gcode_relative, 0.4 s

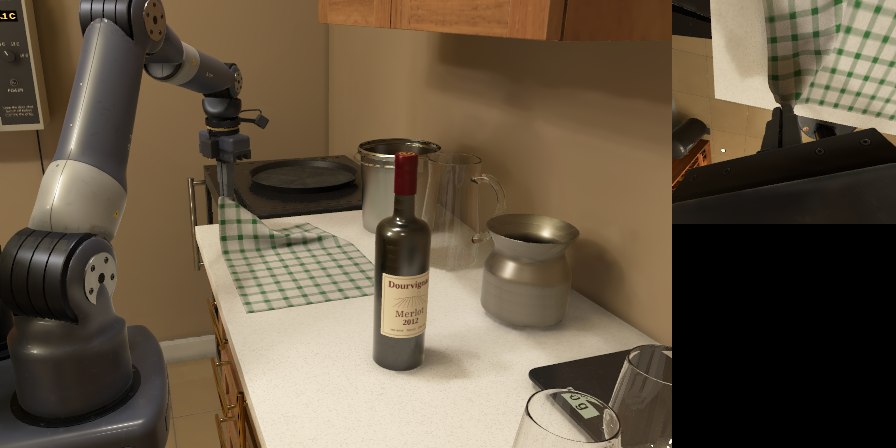R 337 453 124, 1 3 -100, 49 -87 -2, 2. Camera 171 -780 480, 29 90 -33, 95 -31 1

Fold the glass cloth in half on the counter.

G91 G1 X0.1 Y-65.0 Z24.7 A1.4 B-0.2 C-15.0 S0.0
